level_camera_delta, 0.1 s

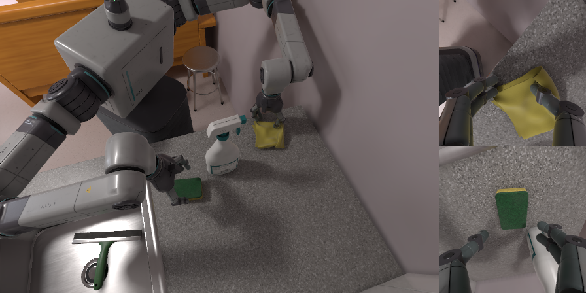R -108 600 199, 32 95 7, -10 -4 99, 81, tips 0 -50 145, 12 49 147, -12 48 147. L 171 672 467, 9 100 2, 81 -6 -58, 53, tips 0 38 145, 12 -32 147, -12 -33 146. Camera 1602, -1 88 47, 100 1 0

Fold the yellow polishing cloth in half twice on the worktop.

R500500500500500500501t500500500i500500500m500500500 L502502499501496500511t500505500i500499500m500489500
